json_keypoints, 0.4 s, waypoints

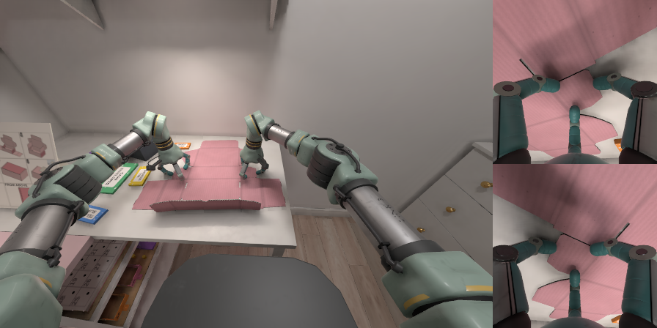R 623 17 6, 0 10 -99, -6 99 10, 53, tips 0 -38 135, 29 16 133, -29 16 133. L 604 313 7, 1 -10 -99, -7 99 -10, 52, tips 0 38 135, 28 -16 133, -28 -16 133. Base. Camera 108 5 518, 75 3 -66, 5 -100 0
{"right": {"points": [623.4, 4.9, 125.7, 625.4, -19.0, 2.5, 621.3, 53.7, 10.1], "thumb": [0.0, -37.8, 134.8], "index": [28.6, 16.2, 133.2], "middle": [-28.7, 16.4, 133.5]}, "left": {"points": [602.2, 325.3, 125.9, 601.2, 349.0, 2.9, 606.5, 277.4, 10.2], "thumb": [0.0, 37.7, 135.0], "index": [28.0, -16.3, 133.0], "middle": [-27.6, -16.4, 132.9]}, "base": [0.0, 0.0, 0.000]}

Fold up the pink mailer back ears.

{"right": {"points": [621.9, 11.4, 125.5, 622.8, -3.3, 3.0, 619.2, 53.8, 9.7], "thumb": [0.0, -20.4, 131.8], "index": [28.6, 16.0, 133.3], "middle": [-28.1, 16.2, 132.9]}, "left": {"points": [603.6, 317.8, 125.7, 602.5, 331.5, 3.1, 606.2, 274.9, 10.0], "thumb": [0.0, 19.1, 129.0], "index": [28.3, -16.4, 133.1], "middle": [-27.8, -16.7, 133.0]}, "base": [0.4, -0.1, -0.001]}
